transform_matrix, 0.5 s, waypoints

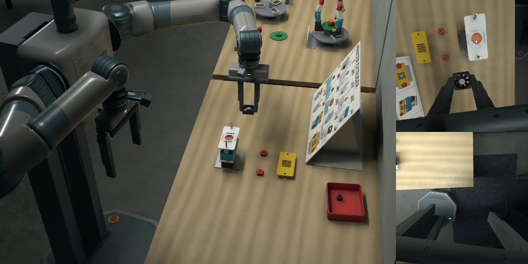R 396 -300 363, 0 0 -100, 0 -100 0, 128. L 549 258 172, 0 0 -100, -98 -20 0, 39. Base. Camera 1057 -1227 1333, -34 70 -63, 92 40 -5
right matrix: 1.000 -0.001 0.003 0.396 -0.001 -1.000 -0.002 -0.300 0.003 0.002 -1.000 0.363; gripper: 0.128
left matrix: 0.204 -0.979 0.003 0.549 -0.979 -0.204 0.004 0.258 -0.003 -0.004 -1.000 0.172; gripper: 0.039
base: 0.000 0.000 0.000

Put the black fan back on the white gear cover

right matrix: 1.000 -0.001 0.002 0.396 -0.001 -1.000 -0.001 -0.301 0.002 0.001 -1.000 0.363
left matrix: 0.194 -0.981 -0.002 0.518 -0.981 -0.194 0.007 0.158 -0.007 0.000 -1.000 0.165; gripper: 0.027
